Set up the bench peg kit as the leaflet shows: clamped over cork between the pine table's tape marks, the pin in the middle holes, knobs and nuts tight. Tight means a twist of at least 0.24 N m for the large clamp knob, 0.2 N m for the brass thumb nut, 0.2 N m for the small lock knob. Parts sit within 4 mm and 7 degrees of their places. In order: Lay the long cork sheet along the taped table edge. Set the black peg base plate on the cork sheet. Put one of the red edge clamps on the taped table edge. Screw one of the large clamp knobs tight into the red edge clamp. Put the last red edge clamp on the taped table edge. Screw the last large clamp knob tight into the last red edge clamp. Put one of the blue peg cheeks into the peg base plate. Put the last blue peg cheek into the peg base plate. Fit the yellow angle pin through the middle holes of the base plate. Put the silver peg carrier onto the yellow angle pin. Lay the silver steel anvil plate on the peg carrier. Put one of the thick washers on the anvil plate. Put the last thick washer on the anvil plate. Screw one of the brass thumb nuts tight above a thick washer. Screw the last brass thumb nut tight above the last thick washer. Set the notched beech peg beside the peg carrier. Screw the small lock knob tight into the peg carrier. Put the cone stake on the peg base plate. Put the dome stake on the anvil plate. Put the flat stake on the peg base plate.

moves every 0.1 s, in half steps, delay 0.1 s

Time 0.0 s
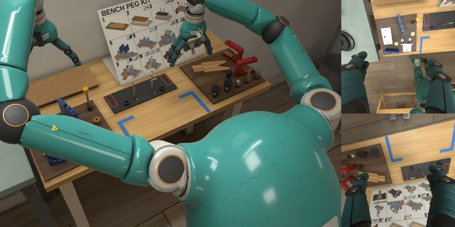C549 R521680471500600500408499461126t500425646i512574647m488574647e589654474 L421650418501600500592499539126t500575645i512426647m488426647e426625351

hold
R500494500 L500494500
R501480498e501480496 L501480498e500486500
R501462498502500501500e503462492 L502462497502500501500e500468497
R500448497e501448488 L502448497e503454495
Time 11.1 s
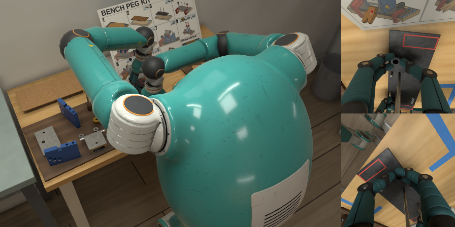C549 R490727442500600501403500523006t500486644i512502643m488516646e552676484 L480728481498600498593503538010t500511644i512484647m488485646e441638427

R494500505499506502500 L511498498498506499500
Rt500530482i500497499m500469484
Li500527486
Rt500523488i500498500m500476489 Lt500480490i500521491m500521491
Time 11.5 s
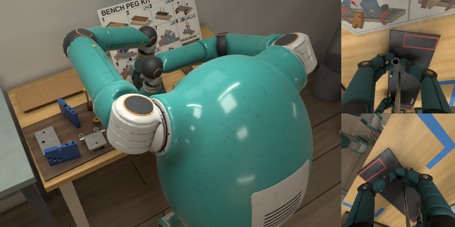C549 R489727442500600500405500530006t500486644i512502643m488516647e551677483 L482728481498600499595503531011t500512644i512484647m488484647e442639428

Rt500508497i500499500m500491497 Lt500493497i500507497m500507497
Rt500499500i500501500m500501500 Lt500501500i500499500m500499500
Rt500498500i500502500m500502500 Lt500502500i500498500m500498500
R498500503t500498500i500504500m500503500 Lt500503500i500498500m500497500
Rt500497499i500505500m500504500 Lt500504500i500497500m500497500
Rt500493500i500518502m500507500 Lt500508500i500495499m500494499
Rt500492500i500522503m500504500 Lt500508501i500496499
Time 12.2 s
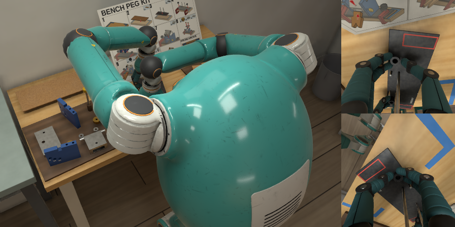C549 R488727443500600500405500530013t500482645i512504643m488519647e551677483 L482728481498600499595502531018t500515645i512479647m488481647e442638428

Rt500495501i500522503m500502500 Lm500498500
Rt500499501i500508502
Ri500500501 Li500501500
Lt500501500i500502500
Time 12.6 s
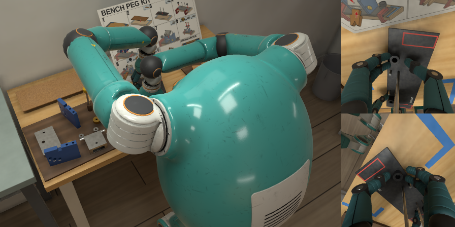C549 R488727443500600500405499530032t500475645i512526646m488523647e551677483 L483728481498600498595502531029t500523645i512476646m488477646e442639428

Rt500502500i500499500m500499500
Rt500501500i500499500m500499500
Rm500500499
R500496500m500501500 L500496500
R500476500m500501500e493480510 L500476500
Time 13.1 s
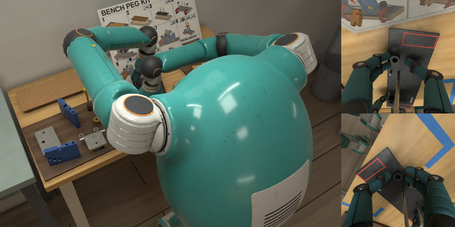C549 R488726443500600500405500530029t500477646i512523646m488522646e551677483 L483728481498600498595502531029t500523645i512477647m488477647e442639428

R500450500e485452521 L500450500i500502500
R499422502e478424528 L500420500i500501500
R499402502e478408528 L502404497
R501398506e484398526 L499400494
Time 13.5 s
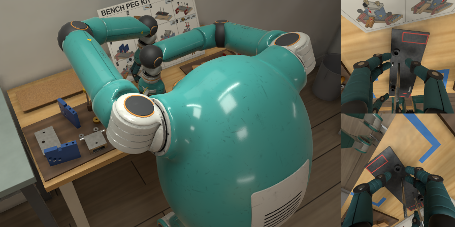C549 R488713443499600500405499530029t500477646i512523646m488523646e548667487 L482715481498600499595502531029t500523645i512478647m488477647e440632427

R505404511500498500500t500501500e494408523 L495406489500498500500
R511424525501484498500t500504499i500498500m500497500e511420523 L489428477500486500500t500496499i500503499m500503499
R517448542500466497500t500501500m500498500e527438524 L483452468500468500500t500499500i500501500m500501500
R521476557498438499500t500504499i500497499m500497499e548466526 L479476461503438500500t500496499i500503499m500503499
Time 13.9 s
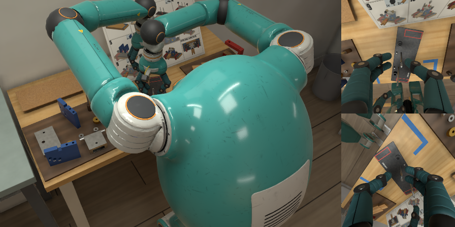C549 R490695447499600501402499522026t500478645i512522646m488522646e547647493 L481697477498600499593502538026t500522645i512479646m488478646e437620423

R528500571498414499500t500499500i500499500m500500501 L473498451503414500500t500501500i500500501m500500501
R533518582501406498500m500501500 L469514446503406500500e463482462
R535530589501404498500 L468528441503404500500e463486459
R537538590500404497500 L473534442503406500500t500501501e465494463
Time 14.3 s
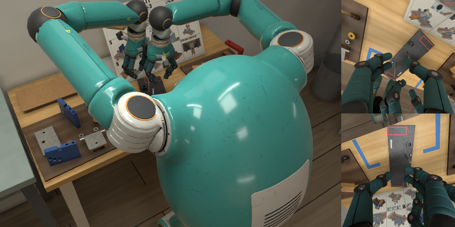C549 R496696463499600500408500461025t500478645i512521646m488521647e560643498 L475697467498600499553502585026t500522645i512479647m488479647e429615415

R536538591498404499500 L479536443503406500500e470500466
R530536585500402500500 L490536449503406500500e477506477
R526532577502400501500 L501534454504406498500e488506486
R518536564501400498500 L517542456504404498500e496510499
